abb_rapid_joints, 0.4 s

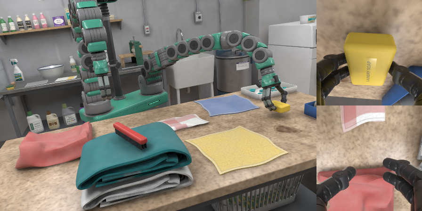R joints 19 2 0 24 0 26 7, 477 -358 212, 1 -1 -100, 90 -44 2, 40, tips 0 -29 145, 12 28 147, -12 28 147. L joints -10 23 11 4 6 24 -121, 922 253 51, 40 -14 -91, 32 95 0, 51, tips 0 33 145, 12 -34 146, -12 -34 147. Camera 1372 -803 474, -74 59 -33, 65 75 -12
T_ROB_R: MoveAbsJ [18.7,2.5,-0.3,23.6,0.2,25.7,7.4], vmax, fine, tool0;
T_ROB_R: g_MoveTo 39.8;
T_ROB_R: Set_thumb [0.0,-28.7,145.4];
T_ROB_R: Set_index [11.5,28.1,146.7];
T_ROB_R: Set_middle [-11.5,28.3,146.6];
T_ROB_L: MoveAbsJ [-9.5,23.2,10.7,3.9,5.5,24.0,-121.5], vmax, fine, tool0;
T_ROB_L: g_MoveTo 50.6;
T_ROB_L: Set_thumb [0.0,33.4,145.2];
T_ROB_L: Set_index [11.5,-34.3,146.2];
T_ROB_L: Set_middle [-11.5,-34.3,146.6];

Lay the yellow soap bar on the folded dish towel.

T_ROB_R: g_MoveTo 40.1;
T_ROB_R: Set_thumb [0.0,-28.6,145.5];
T_ROB_R: Set_index [11.5,28.7,147.0];
T_ROB_R: Set_middle [-11.5,28.7,147.2];
T_ROB_L: MoveAbsJ [-16.4,17.7,12.9,10.1,-4.8,20.4,-115.1], vmax, fine, tool0;
T_ROB_L: g_MoveTo 35.6;
T_ROB_L: Set_thumb [0.0,16.7,141.3];
T_ROB_L: Set_index [11.5,-19.9,143.4];
T_ROB_L: Set_middle [-11.5,-19.6,143.7];
